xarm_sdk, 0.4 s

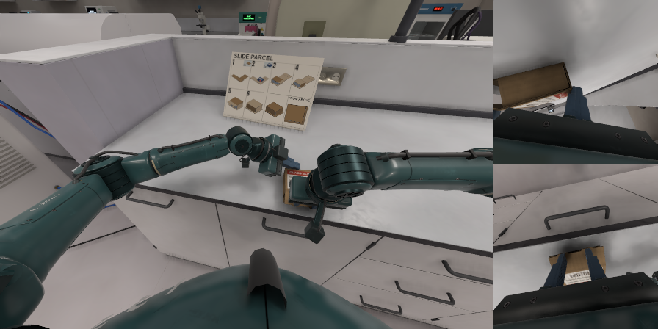R 369 -125 940, 38 -4 -93, 9 100 0, 36. L 499 -114 949, 20 -81 -55, 87 -10 48, 0. Base. Camera 111 7 1301, 73 6 -68, 8 -100 0
right.set_servo_cartesian([369.2, -125.2, 940.0, -179.7, 22.3, 175.1])
right.set_gripper_position(276)
left.set_servo_cartesian([499.3, -113.6, 948.9, 138.8, 43.4, 52.2])
left.set_gripper_position(0)
base.move(0.0, 0.0, 0.0)

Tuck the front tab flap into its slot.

right.set_servo_cartesian([373.9, -125.9, 930.6, -179.7, 22.2, 175.1])
right.set_gripper_position(277)
left.set_servo_cartesian([497.5, -113.8, 940.8, 140.2, 42.9, 52.9])
left.set_gripper_position(3)
